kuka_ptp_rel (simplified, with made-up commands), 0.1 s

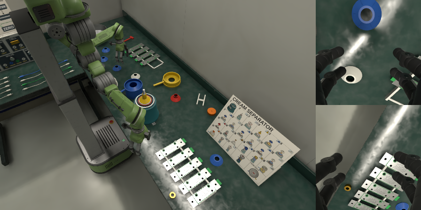R joints 88 -6 60 51 130 134 12, 97 -642 987, 0 0 -100, 86 51 0, 79, tips 19 -47 147, 18 48 147, -18 48 147, -18 -48 147. L joints -6 -21 37 86 134 129 -3, 405 160 901, 0 -1 -100, 79 61 -1, 75, tips 18 46 147, 18 -46 147, -18 -46 147, -18 46 147. Torso joints 843. Base. Camera -102 -1126 1919, 35 54 -77, 83 -56 -2

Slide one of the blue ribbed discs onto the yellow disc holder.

R: GRIP(78.6)
L: PTP_REL {A1 1.51, A2 -0.75, A3 -1.40, A4 0.67, A5 1.53, A6 -2.47, A7 1.01}
